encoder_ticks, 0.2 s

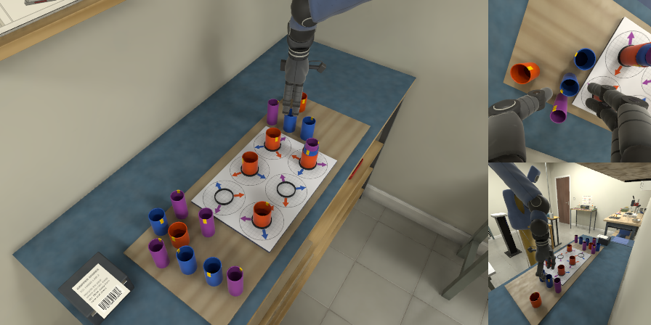R joints 8 124 -59 93 -40 31 16, 303 -995 131, -1 0 -100, 34 94 -1, 61, tips 0 -43 177, 15 41 178, -15 41 178. Torso joints 704. Camera 583 -109 887, -9 -65 -76, -99 13 0
2140,3462,1378,3102,1591,2404,2231,61,0,-43,177,15,41,178,-15,41,178,704

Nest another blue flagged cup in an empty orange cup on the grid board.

2139,3460,1378,3100,1591,2403,2230,62,0,-43,177,15,42,178,-15,41,178,704
